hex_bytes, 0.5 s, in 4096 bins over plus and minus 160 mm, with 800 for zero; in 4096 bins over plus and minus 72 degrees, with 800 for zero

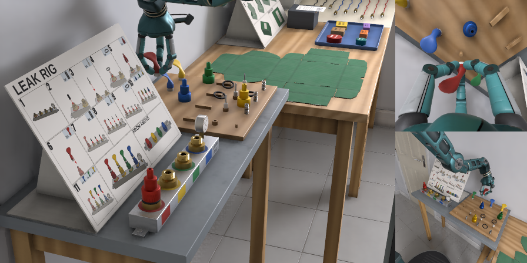R -106 511 1453, 0 100 0, -11 0 -99, 12, tips 0 -13 151, 12 7 151, -15 9 152. Base. Camera 605, 0 43 90, 100 0 0

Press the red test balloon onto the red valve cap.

82E8E77618008007D9FFD8008008008008008008018007F3800800800
